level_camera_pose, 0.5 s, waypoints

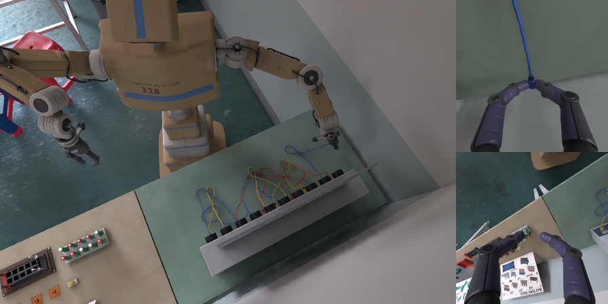R -508 976 316, -2 98 -20, 99 -1 -15, 25, tips 0 -21 146, 0 21 147. L 550 1289 529, 50 87 7, -14 0 99, 6, tips 0 11 145, 0 -12 146. Base. Camera 2144, 1 94 35, 100 -1 0
R373744329498598480599499485025t500500500i500500500 L638822382550587507486500599006t500500500i500500500 B500500500

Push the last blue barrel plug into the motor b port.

R373744329499598480599498485024 L637818382550587506487500599000t500488495i500519491
